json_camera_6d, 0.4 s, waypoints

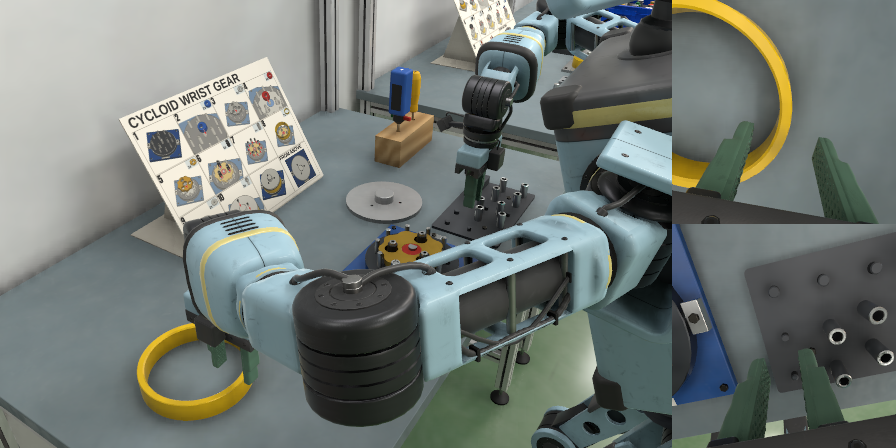R 270 -52 1192, 0 84 54, 54 -46 70, 24. L -141 197 841, 0 84 55, 84 30 -46, 47. Base. Camera 688, 0 -84 -54
{"right": {"position": [0.270, -0.052, 1.192], "rotation": [-0.839, -0.295, 0.458, 0.544, -0.456, 0.704], "gripper": 0.024}, "left": {"position": [-0.141, 0.197, 0.841], "rotation": [0.545, -0.458, 0.702, 0.838, 0.297, -0.457], "gripper": 0.047}, "base": [0.000, 0.000, 0.000]}

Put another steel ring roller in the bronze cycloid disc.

{"right": {"position": [0.298, -0.059, 1.236], "rotation": [-0.838, -0.295, 0.459, 0.545, -0.458, 0.702], "gripper": 0.024}, "left": {"position": [-0.141, 0.197, 0.841], "rotation": [0.546, -0.457, 0.702, 0.838, 0.297, -0.457], "gripper": 0.047}, "base": [0.000, 0.000, 0.000]}
